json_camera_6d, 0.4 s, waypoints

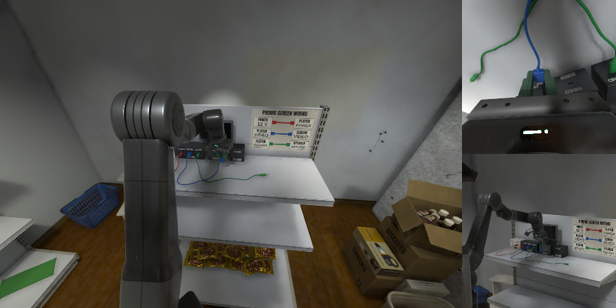R -39 23 826, 12 70 70, -89 -23 38, 20. Base. Camera 524, 0 -85 -53
{"arm": {"position": [-0.039, 0.023, 0.826], "rotation": [-0.432, 0.673, -0.600, -0.894, -0.232, 0.384], "gripper": 0.020}, "base": [0.000, 0.000, 0.000]}

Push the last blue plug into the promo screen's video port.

{"arm": {"position": [-0.075, 0.011, 0.856], "rotation": [-0.171, 0.720, -0.673, -0.984, -0.093, 0.150], "gripper": 0.000}, "base": [0.000, 0.000, 0.000]}
